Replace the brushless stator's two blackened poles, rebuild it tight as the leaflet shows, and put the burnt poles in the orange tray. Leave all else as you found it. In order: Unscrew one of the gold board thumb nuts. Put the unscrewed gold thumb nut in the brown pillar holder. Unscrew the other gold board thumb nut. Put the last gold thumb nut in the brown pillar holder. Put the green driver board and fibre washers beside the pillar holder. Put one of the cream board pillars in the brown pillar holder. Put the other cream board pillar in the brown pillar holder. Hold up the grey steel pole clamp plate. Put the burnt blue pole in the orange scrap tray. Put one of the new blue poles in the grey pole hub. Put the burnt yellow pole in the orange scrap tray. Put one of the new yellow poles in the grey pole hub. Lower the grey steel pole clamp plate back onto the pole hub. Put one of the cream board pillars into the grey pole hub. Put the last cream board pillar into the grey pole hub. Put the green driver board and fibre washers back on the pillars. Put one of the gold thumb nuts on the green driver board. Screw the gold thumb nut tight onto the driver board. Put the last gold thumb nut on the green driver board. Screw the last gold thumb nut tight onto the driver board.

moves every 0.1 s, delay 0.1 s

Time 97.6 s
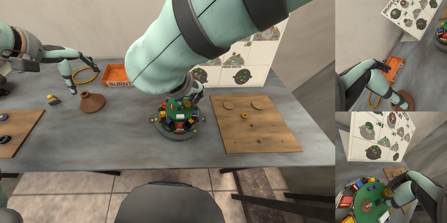C557 R516569303499600500580501560018t514523604i520554605m505554604e548477263 L440555316500600500468500405080t513510603i518411604m503410605e382559272 E503541

R501499498500451500500t500516495m500494498e552508516
R501499498500451500500e564521523
R501498499500451501500
R501499499500451501500
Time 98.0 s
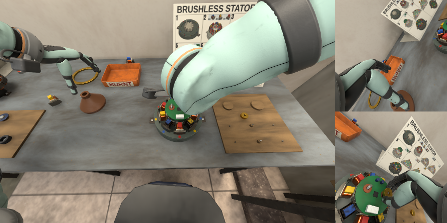C557 R515569303500600499526501596018t513524604i520554606m505555605e566481268 L440555316500600500468500405080t513510603i518411604m503410605e382560272 E503541

R501499498500451500500
R501499498500451500500
R502499499500451501500
R502499499499451501500
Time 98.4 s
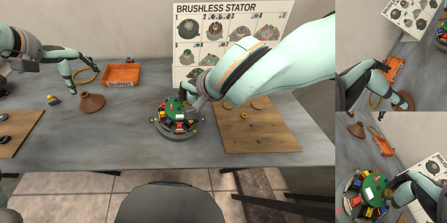C558 R515569303501600499454501589018t513524604i520554606m505555605e592495271 L439555316500600500468500405080t513510603i518411604m503410605e381560271 E503541

R501499499499451500500
R501499499500451501500
R501499499500451501500
R501499499499451501500
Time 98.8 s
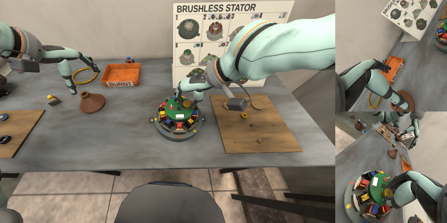C557 R515569303502600500406502534018t513524604i520554606m505555605e604508272 L439555316500600500468500405080t513510603i518411604m503410605e381560271 E503541

R501499499499450501500
R501499499499450501500
R500499499499453500500e476518523
R500499499499464500500
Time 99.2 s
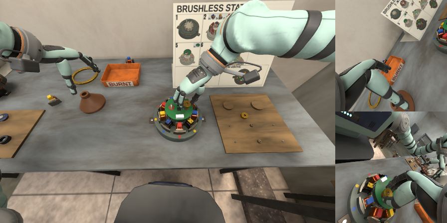C558 R515569303501600500412501453018t513524604i520554606m505555605e599523282 L439555316500600500468500405080t513510603i518411604m503410605e381560271 E503541

R500499498500476500500
R500499498500482500500e486512511
R500499498499483500500e486526513
R499498496499482499500e482550516
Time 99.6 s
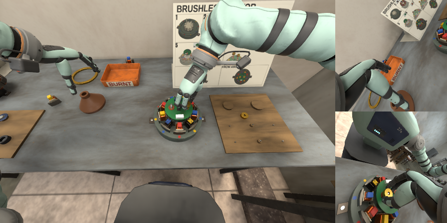C558 R515569303501600500429500429018t513523604i520554606m505555605e594526286 L439555316500600500468500405080t513510603i518411604m503410605e381559271 E503541

R500499498500486500500e477566515
Re484546507
R501499499500499500500
hold
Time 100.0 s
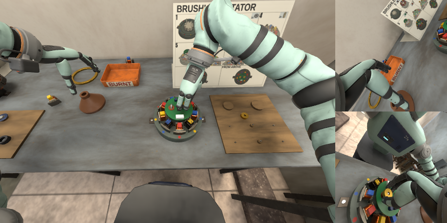C557 R515569303500600500441500419018t513523604i520553605m505554605e587547291 L439555316500600500468500405080t513510603i518411604m503410605e381560271 E503541

hold
Rt500510498i499495499m500496499
Rt500502500i500499500m500499500
R500499498500502500500t500499500i500501500m500501500
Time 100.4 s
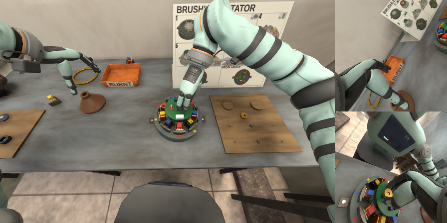C557 R515569303500600500441500419019t513522604i520554606m505554605e587547291 L439555316500600500468500405080t513510603i518411604m503410605e381560271 E503541

R500499499500508500500t500499500i500501500m500502500
R501499499500525500500t500499500i500502500m500503500
R501499498500541500500t500498500i500503500m500503500
R502498499501548500500t500496500i500504500m500503500
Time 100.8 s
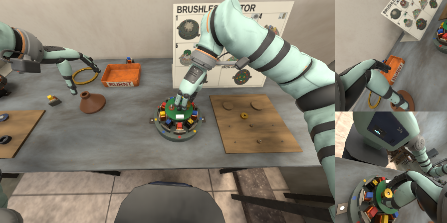C557 R515569303501600500422501438023t512520605i520556606m505557605e591548290 L439555316500600500468500405080t513510603i518411604m503410605e382560271 E503541

R501498499501549500500e528501484
R501498499500550501500t500499500i500504500m500502500
R500498499500550501500
R500498498500549501500
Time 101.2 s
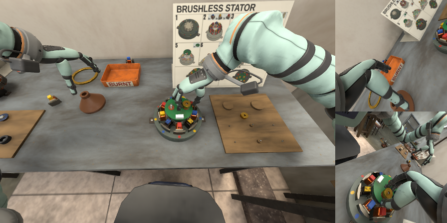C557 R515569303502600499402502518030t512518604i520560606m505560605e605545281 L439555316500600500468500405080t513510603i518411604m503410605e381560271 E503541

R500498498500549501500m501501500e505478496
R500498499500549500500
R500498499500550500500
R500498499501550500500
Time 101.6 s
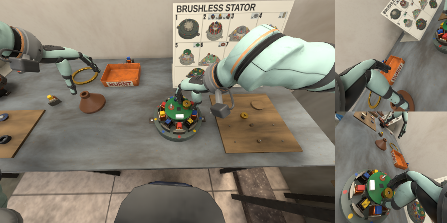C557 R515569303501600498434502575030t512518604i520561606m505560605e605536281 L439555316500600500468500405080t513510603i518411604m503410605e381560271 E503541

R500498499501549500500
R500498498500549500500
R500498498500550500500
R500498499500550499500
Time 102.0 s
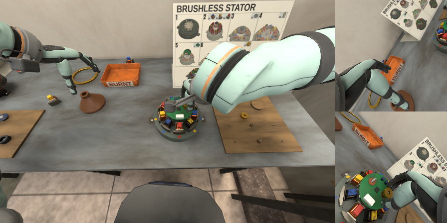C558 R515569303499600498503502600030t512518605i520561606m506561605e592517285 L439555316500600500468500405080t513510603i518411604m503410605e381559271 E503541

R500498498500549498500e442445488
R500499497499548498500e430429466
R501498498500547499500e421431450
R501495499501548499500e422454449
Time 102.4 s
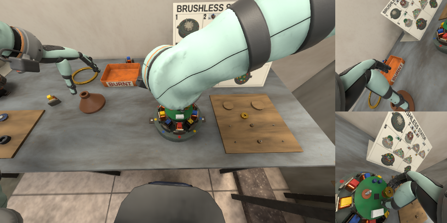C558 R515570302500600498570501572030t512518605i520561606m506561605e566491278 L439555316500600500468500405080t513510603i518411604m503410605e381559271 E503541

R501495500501547500500e429479459
R500497501501532501500e454494477
hold
R501499499500502500500
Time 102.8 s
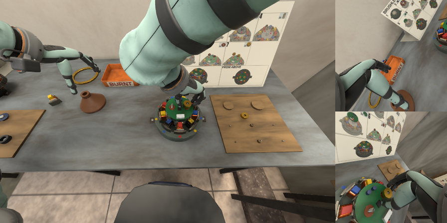C557 R516569303499600501597501523030t512518605i520561606m506561605e539478261 L440555317500600500468500405080t513510603i518411604m503410605e382560272 E503541

hold
Rt500502500i500496499m500499500
Rt500505500i500493499m500495500
R501499499499499500500t500505500i500494500
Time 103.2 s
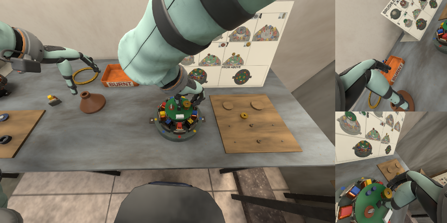C557 R515569303499600501597501523027t512520605i520558605m506559605e537478260 L440555316500600500468500405080t513510603i518411604m503410605e382560272 E503541

R502499499499498500500t500505500i500496500m500495500
Rt500505500i500501500m500495500
R501499498501499500500t500499500m500495500
R500499498501498500500t501505498i499496499m500499499
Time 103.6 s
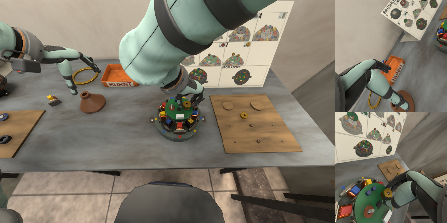C557 R516569303499600500597501525022t512522605i520557605m506555606e538478260 L440555316500600500468500405080t513510603i518411604m503410605e382560272 E503541

R501499499500495500500t501510497i499493499m499496498
R501499499500491500500t501511497e509502506
R501498499500478500500t501512497i499494499e523501510
R501498499500462500500m500496498
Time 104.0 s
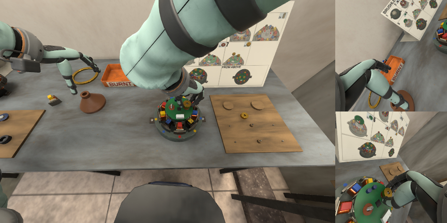C557 R516569303500600500593500537019t513523604i520556606m505555605e540477261 L440555316500600500468500405080t513510603i518411604m503410605e382560272 E503541

R501498499500453501500t500512497i499493498m500495498
R501498498500451500500t500514496i499492498m500494498e553508517
R501498499500451500500t500515495e563520524
R501499499500452501500i499491497m500493497
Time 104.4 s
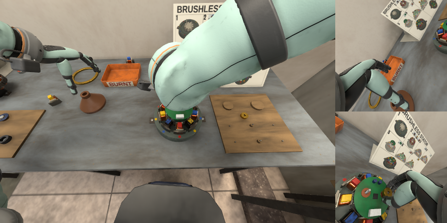C557 R515569303500600500547500588019t513524604i520556606m505555605e558478265 L440555316500600500468500405080t513510603i518411604m503410605e382560272 E503541

R501498499500452501500
R501498499500451500500t500514496
R501498499500451501500
R501498498499452501500
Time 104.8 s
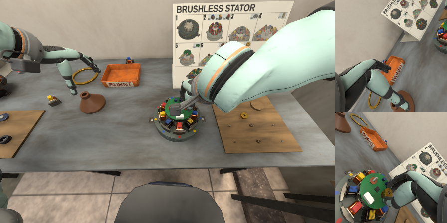C557 R515569303500600499474501597018t512524604i520555605m505555605e585490271 L439555316500600500468500405080t513510603i518411604m503410605e381560271 E503541

R501498498499451500500
R501498499500451501500
R501499499500451501500
R501499499499452501500
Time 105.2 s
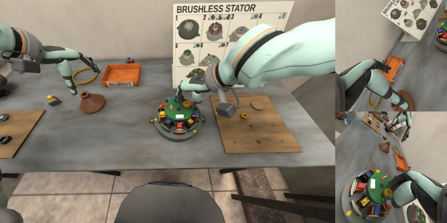C557 R516569303501600500415501553018t512525604i521555605m505555605e602504270 L439555316500600500468500405080t513510603i518411604m503410605e381560271 E503541

R500498499499451501500
R500499499499451501500
R500499498499451500500
R500498498499451500500
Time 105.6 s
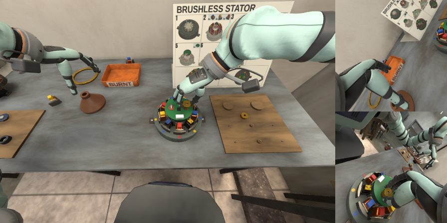C557 R516569303501600501404502472018t512525604i521555605m505555605e602521280 L439555316500600500468500405080t513510603i518411604m503410605e381560271 E503541

R500498498499460500500e475512520
R500499498499472500500
R500498497499477500500e482522515
R500498496499478499500e480551519
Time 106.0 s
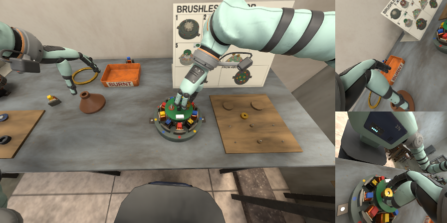C557 R515569303501600500426501432018t512524604i520554605m505555605e595524285 L439555316500600500468500405080t513510603i518411604m503410605e381560271 E503541

R501499498500483500500e477566517
R501499500500492501500t503516495e485544508
hold
hold
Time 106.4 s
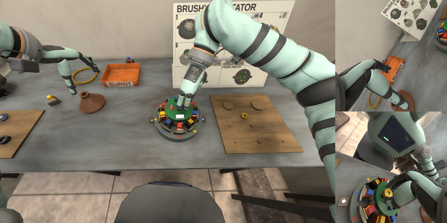C557 R515569303500600500442500419018t512524604i521554605m505555605e588545291 L439555316500600500468500405080t513510603i518411604m503410605e381560271 E503541

hold
R501499498500500499500t501509498i499495499m500496499e497507501
Rt500501500i500499500m500499500e495511501
R500498498500503500500t500499500i500501500m500501500
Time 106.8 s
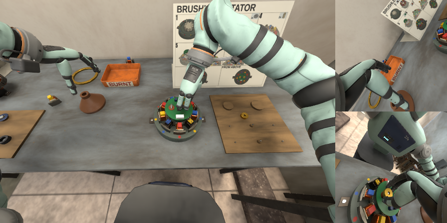C557 R515569303501600500442501419019t512523604i521554605m505555605e587548291 L439555316500600500468500405080t513510603i518411604m503410605e382560271 E503541

R501498498500508500500t500499500i500502500m500502500
R501499498500524500500t500499500i500503500m500503500
R501499498500541500500t500498500i500503500m500503500
R502499499500548500500t501497500i500503500
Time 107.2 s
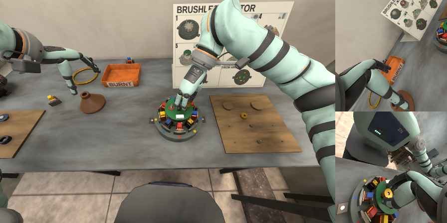C557 R515569303501600500417501445025t511520605i521557605m505558605e594550288 L439555316500600500468500405080t513510603i518411604m503410605e382560271 E503541

R501498499500550500500e528502484
R500498499500550501500i500502500m500501500
R500498499501550501500m500501500
R501498499501549501500m501502500e515481490
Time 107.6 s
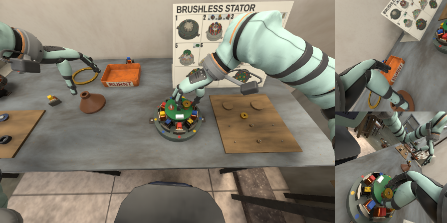C557 R515569303502600499400502508028t512518604i521559605m505559605e602549283 L439555316500600500468500405080t513510603i518411604m503410605e381560271 E503541

R501498498500549501500i499501500
R500498498500550501500
R499498499500550500500t501500500e485470509
R500498499500550500500
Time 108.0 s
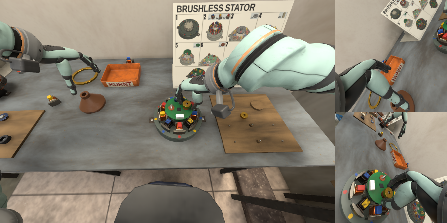C557 R515569303500600498441502581030t512518604i520560605m506561605e603534282 L439555316500600500468500405080t513510603i518411604m503410605e381560272 E503541

R500498499501549500500
R500497499501549500500
R500498498500550499500
R500498498500550499500
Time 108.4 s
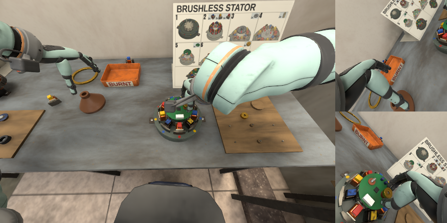C558 R515569303499600499503501600030t513518604i520560605m506561605e592519285 L439555316500600500468500405080t513510603i518411604m503410605e381559271 E503541

R500498498500549499500e444442487
R500499498499546499500e434428466
R501497498499544499500e426431452
R501495499501544499500e425453451
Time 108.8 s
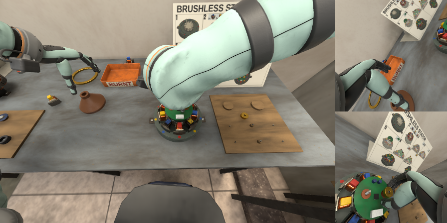C558 R515570302499600499568501573030t513518604i520560605m506561605e567491278 L439555316500600500468500405080t513510603i518411604m503410605e381559271 E503541

R501496500501547500500e428476458
R500497501501536500500e449492474
R500497501501515500500
hold
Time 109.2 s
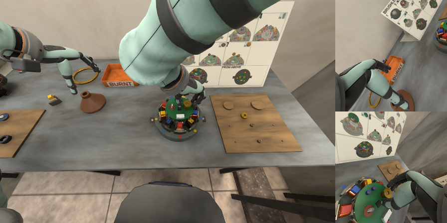C557 R516569303499600501597500524030t513518604i520560605m506561605e539478261 L440555317500600500468500405080t513510603i518411604m503410605e382560272 E503541

R502499498
hold
hold
Rt500503500i500497500m500497500
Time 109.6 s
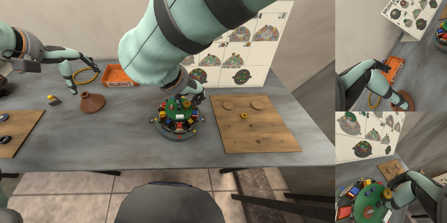C557 R516569303499600501597500523030t513518604i520560605m506561605e538478260 L440555316500600500468500405080t513510603i518411604m503410605e382560272 E503541

Rt500505500i500496500m500496500
R501499499500499500500i500496500m500496500
Rt500505500i500496500m500496500
R501499498500498500500t500499500i500496500m500496500
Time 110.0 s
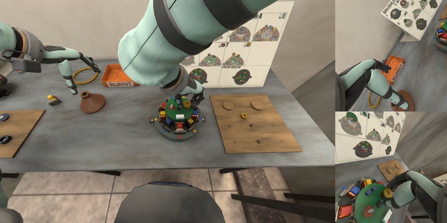C557 R515569303500600501597500524023t513522605i520557605m506557605e538478260 L440555316500600500468500405080t513510603i518411604m503410605e382560272 E503541

R501499499500497500500i500501500m500496500
R501499499500495500500t500503499i500499500m500499500
R501499499500489500500t501511498i500496499m499497499e512501506
R501498499500472500500t501516496i499493498m499495498e528500510
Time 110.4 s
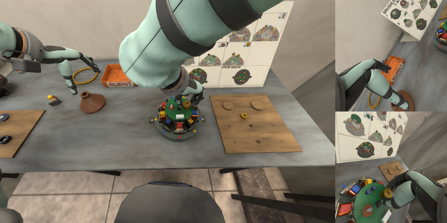C557 R515569303500600501595500531022t513521604i520557605m506555605e539478260 L440555316500600500468500405080t513510603i518411604m503410605e382560272 E503541

R501498499500455500500t500512497i499494498
R502499499500447501500t500512497i499493498m500494498
R501499498499445501500t500513496e565516522
R501498499500446500500t500515495i499492498m500493497e573528526
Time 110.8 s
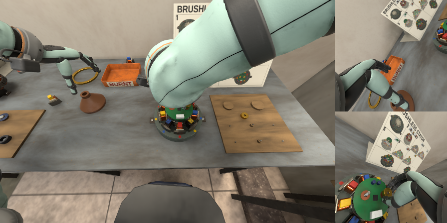C557 R515569303500600499545501589019t514525604i520556605m505555605e563479267 L440555316500600500468500405080t513510603i518411604m503410605e382560272 E503541

R501499500500446501500i499490498
R500499499500446501500i499491498
R501498498500446501500i499492498
R501499498500446501500
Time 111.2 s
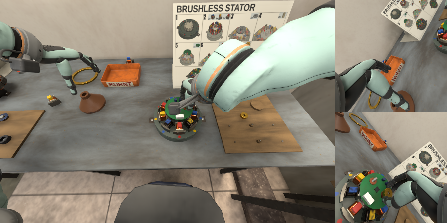C557 R515569303500600499464501593018t512524604i521555605m504555605e592495271 L439555316500600500468500405080t513510603i518411604m503410605e381560271 E503541

R501499499500446501500
R500498499500447500500e529537503
R500499499500448500500
R500499499499447501500
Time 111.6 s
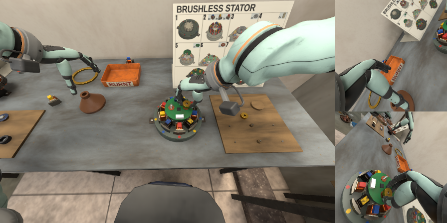C557 R515569303502600500408502538018t513524604i520555605m504555605e605510272 L439555316500600500468500405080t513510603i518411604m503410605e381560271 E503541

R500499499499446501500
R500499499499445501500
R500499498499446500500
R500499498500456500500
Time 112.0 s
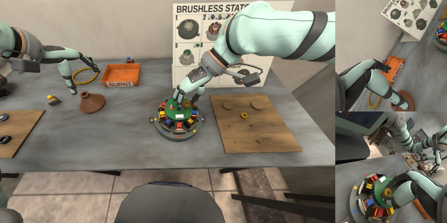C557 R515568303501600500405501468018t512524604i521555605m504555605e603522279 L439555316500600500468500405080t513510603i518411604m503410605e381560271 E503541

R499499498500466500500
R500499497500471499500e477523517
R500499497500474499500e474555520
R500500499501484499500e479553514
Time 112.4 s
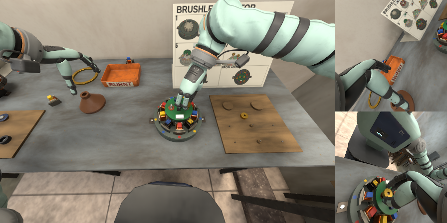C557 R515568303500600500434500425018t511523604i520554605m505554605e593530287 L439555316500600500468500405080t513510603i518411604m503410605e381560271 E503541

R501501500t503517496m501494498
hold
R501499498500500500500
hold
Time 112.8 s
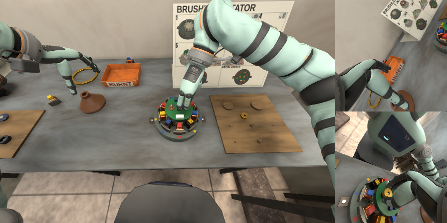C557 R515569303500600501441501419018t512523604i520554605m506554605e588543291 L439555316500600500468500405080t513510603i518411604m503410605e381560271 E503541

hold
R500497498500502499500
R500495498500505499500
R501494498500510500500
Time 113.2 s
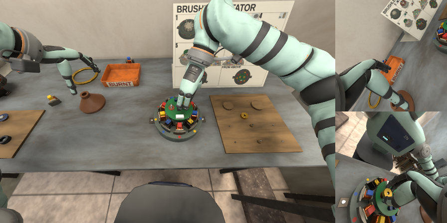C558 R515568303501600500439501420018t512523605i521554605m506554605e588543291 L439555316500600500468500405080t513510603i518411604m503410605e381560271 E503541

R501494498500513500500
R501495498500509500500
hold
hold
